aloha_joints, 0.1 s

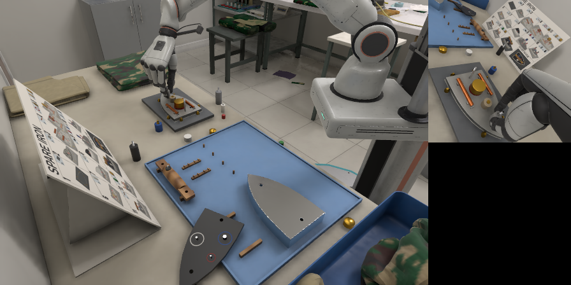R joints 15 49 69 20 77 -126, 737 -43 58, 0 0 -100, 34 94 0, 1, tips 21 50 176, 23 82 178, 10 64 89, -14 61 80, -31 59 72. Torso joints 466. Base. Camera 475 902 551, 7 -79 -61, -100 -8 -2
[0.265, 0.858, 1.203, 0.347, 1.345, -2.203, 0.01, 0.021, 0.050, 0.176, 0.023, 0.082, 0.178, 0.010, 0.064, 0.089, -0.014, 0.061, 0.080, -0.031, 0.059, 0.072, 0.466, 0.000, 0.000, 0.000]

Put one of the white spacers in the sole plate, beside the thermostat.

[0.265, 0.859, 1.202, 0.346, 1.345, -2.203, 0.00, 0.022, 0.053, 0.175, 0.024, 0.079, 0.177, 0.010, 0.064, 0.089, -0.014, 0.061, 0.080, -0.030, 0.059, 0.073, 0.466, 0.000, 0.000, 0.000]
